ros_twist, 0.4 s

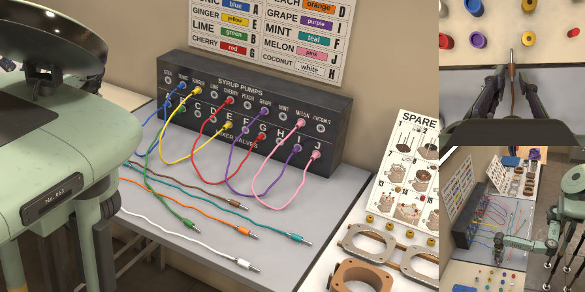R 621 416 40, 1 22 -98, 100 -3 0, 28. Base. Camera -423 -712 923, 73 43 -52, 53 -85 4

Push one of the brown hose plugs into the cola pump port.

twist: {linear: {x: 0.000, y: -0.002, z: -0.041}, angular: {x: 0.00, y: 0.00, z: 0.00}}
gripper: {position: 0.028}
cmd_vel: {linear: {x: 0.000, y: 0.000}, angular: {z: 0.000}}
